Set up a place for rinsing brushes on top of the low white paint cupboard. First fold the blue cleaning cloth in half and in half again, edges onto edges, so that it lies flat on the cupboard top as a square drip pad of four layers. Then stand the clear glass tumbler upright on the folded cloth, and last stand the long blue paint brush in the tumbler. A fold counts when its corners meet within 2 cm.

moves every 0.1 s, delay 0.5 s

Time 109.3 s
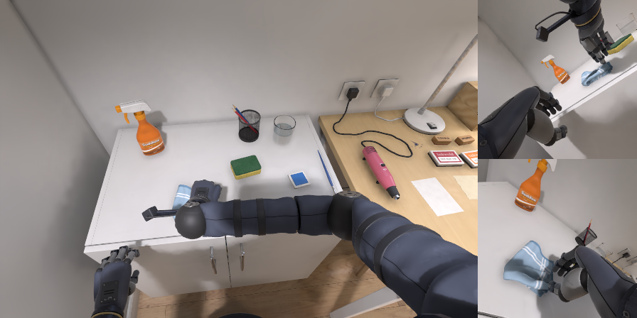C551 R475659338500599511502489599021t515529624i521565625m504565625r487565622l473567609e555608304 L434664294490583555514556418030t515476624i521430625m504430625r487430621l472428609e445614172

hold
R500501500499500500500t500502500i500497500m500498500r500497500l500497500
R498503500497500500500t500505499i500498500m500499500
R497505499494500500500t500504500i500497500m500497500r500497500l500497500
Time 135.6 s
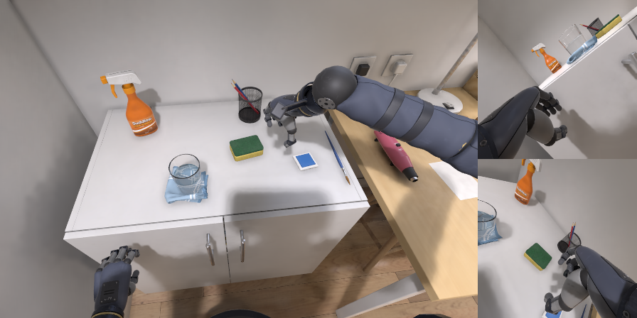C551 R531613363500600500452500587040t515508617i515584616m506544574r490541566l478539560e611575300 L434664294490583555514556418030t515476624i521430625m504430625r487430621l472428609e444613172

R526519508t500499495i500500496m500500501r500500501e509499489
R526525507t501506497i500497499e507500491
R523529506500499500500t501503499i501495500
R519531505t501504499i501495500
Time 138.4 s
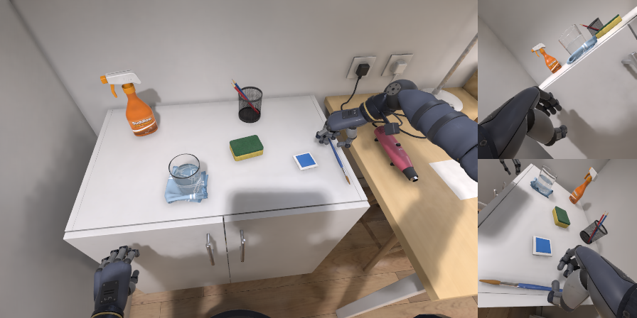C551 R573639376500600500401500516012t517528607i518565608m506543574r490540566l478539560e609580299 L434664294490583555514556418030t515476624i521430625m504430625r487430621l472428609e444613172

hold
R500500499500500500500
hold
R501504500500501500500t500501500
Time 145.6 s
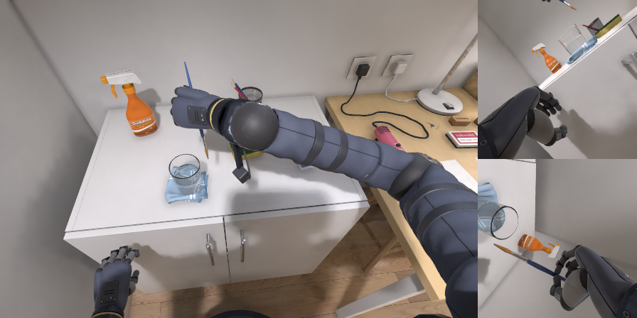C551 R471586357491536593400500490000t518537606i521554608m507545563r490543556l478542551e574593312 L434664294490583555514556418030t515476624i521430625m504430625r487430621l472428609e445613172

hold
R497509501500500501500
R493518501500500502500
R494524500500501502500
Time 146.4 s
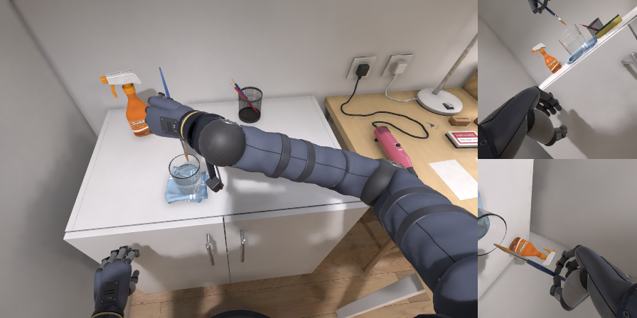C551 R463590356490531595401498490000t518537606i521554608m507545563r490543556l478542551e567598311 L434664294490583555514556418030t515476624i521430625m504430625r487430621l472428609e445613172

R500518500e503508493
R500514500e502506494
R500512500t502506497i499493495
R500511500
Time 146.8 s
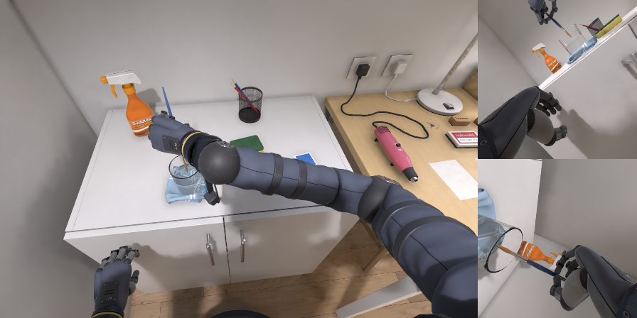C551 R462602355490531595400497491000t518537606i521554608m507545563r490543556l478542551e567604306 L434664294490583555514556418030t515476624i521430625m504430625r487430621l472428609e444613172

R500510500
R500506500
hold
hold
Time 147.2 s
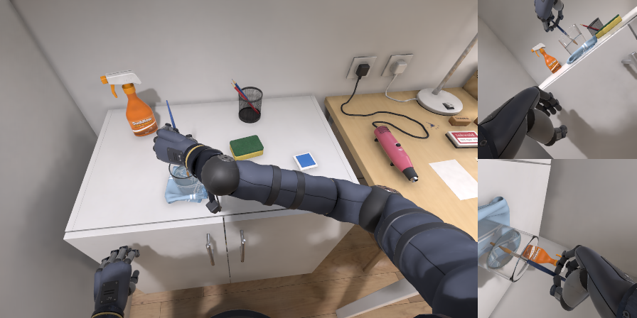C551 R462609355490531595400497491000t518537606i520554608m507545563r490543556l478542551e568607304 L434664294490583555514556418030t515476624i521430625m504430625r487430621l472428609e444613172

hold
Rt501503499i501497498
Rt500500501i500499500
Rt500498500i500501500
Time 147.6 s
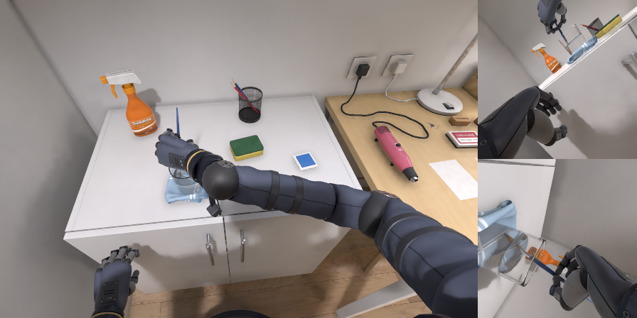C551 R462612355490531595400497491000t519537606i519554608m507545563r490543556l478542551e568609302 L434664294490583555514556418030t515476624i521430625m504430625r487430621l472428609e445613172

Rt500497500i500503500
Rt500496499i500505499
Rt499491501i498512500m500499505r500499502l500499501
Rt499493501m500499506r500498506l501498505
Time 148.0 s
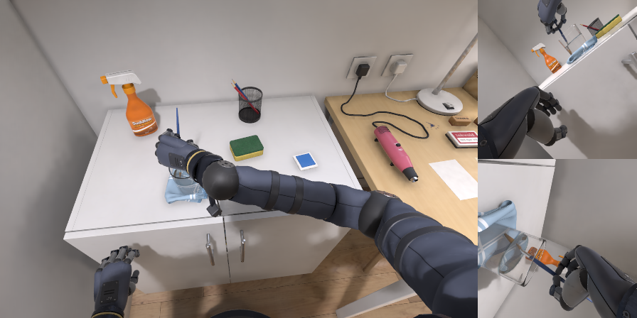C551 R462612355490531595400497491000t519536607i519554608m507545563r490543556l478542551e568609302 L434664294490583555514556418030t515476624i521430625m504430625r487430621l472428609e445613172

Rm500500507r500499505l500499504
Rt499499499m500500506r500499503l501499506
Rm500500505r500498504
R501497494t499497500i500502500l501499504
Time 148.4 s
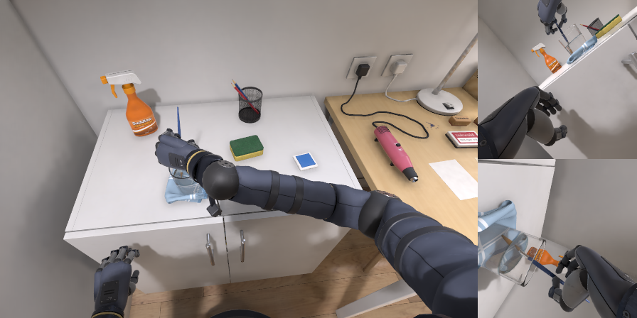C551 R462612355490531595400497491006t519531607i518560608m507544564r490543556l478541551e568609302 L434664294490583555514556418030t515476624i521430625m504430625r487430621l472428609e445613172

R502493485t500497500r500500502l500500502
R502489476t499496500i499504500r500500502
R503485470r500501502
R503482471t499495500i499505500
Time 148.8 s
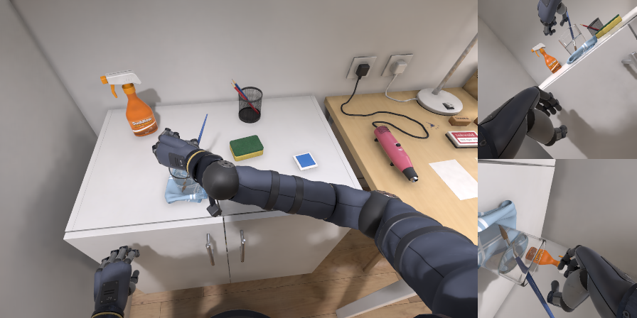C551 R462612355490531595400497491013t517527606i517567608m507543573r490540562l479539558e568609302 L434664294490583555514556418030t515476624i521430625m504430625r487430621l472428609e445613172

R502482475
R502481477t499495500i499505499
R502477475t500497500
R502473473t500496502i500504501
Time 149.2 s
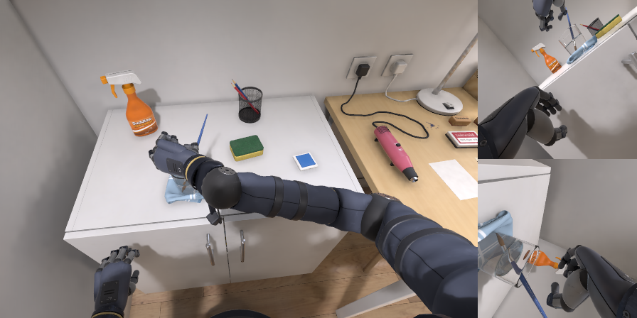C551 R463607345490531595400497491019t517523606i517571608m507544574r490540566l478539560e569610301 L434664294490583555514556418030t515476624i521430625m504430625r487430621l472428609e444613172

R503473473t500497501e486495506
R502476476t499497503i499503503e485495507
R502482481500500500500t499498502
R501488488
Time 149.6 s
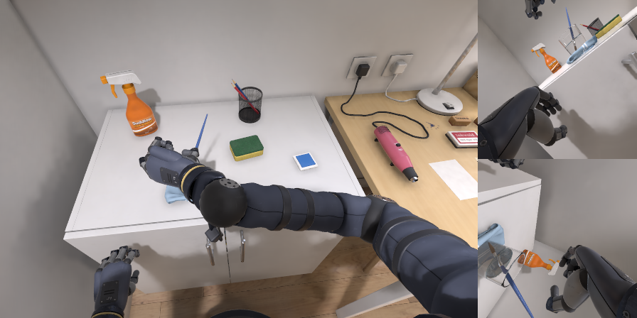C551 R464598334490531595400497490028t516518607i516576607m507544574r490540566l478539560e566610301 L434664294490583555514556418030t515476624i521430625m504430625r487430621l472428609e444613172

hold
hold
hold
hold
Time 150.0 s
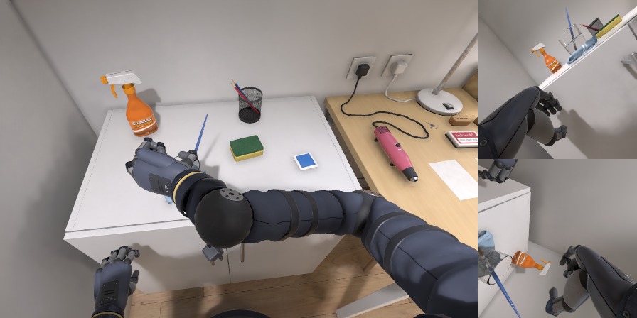C551 R465588324490531595401497490033t515514609i515580610m507544574r490540566l478539560e560609303 L434664294490583555514556418030t515476624i521430625m504430625r487430621l472428609e445613172

hold
hold
hold
hold
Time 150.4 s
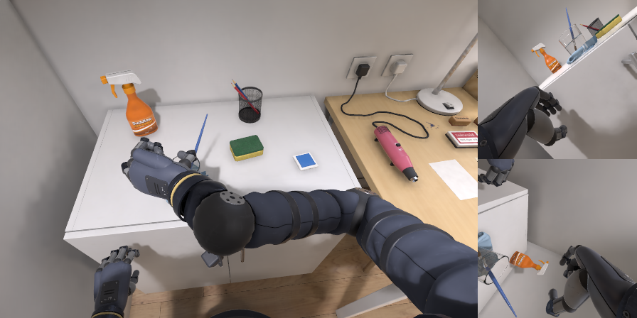C551 R465587323490531595400497490034t515513610i515580611m507544574r490540566l478539560e559608304 L434664294490583555514556418030t515476624i521430625m504430625r487430621l472428609e444613172

hold
hold
hold
hold
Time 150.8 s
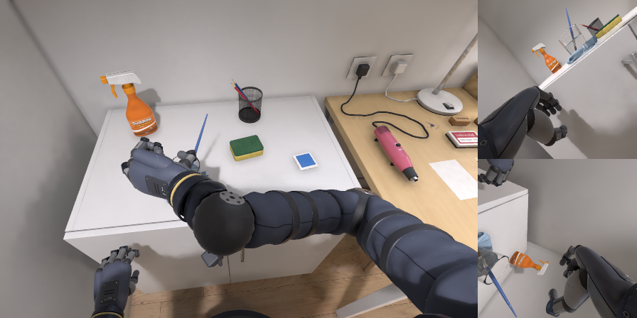C551 R465587323490531595400497490034t515513610i515580611m507544574r490540566l478539560e559608304 L434664294490583555514556418030t515476624i521430625m504430625r487430621l472428609e444613172

hold
hold
hold
hold
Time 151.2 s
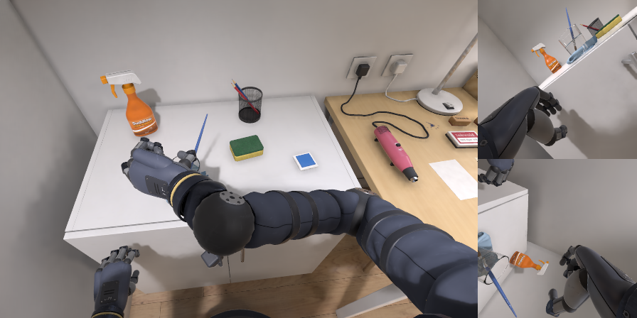C551 R465587323490531595400497490034t515513610i515580611m507544574r490540566l478539560e559608304 L434664294490583555514556418030t515476624i521430625m504430625r487430621l472428609e444613172

done
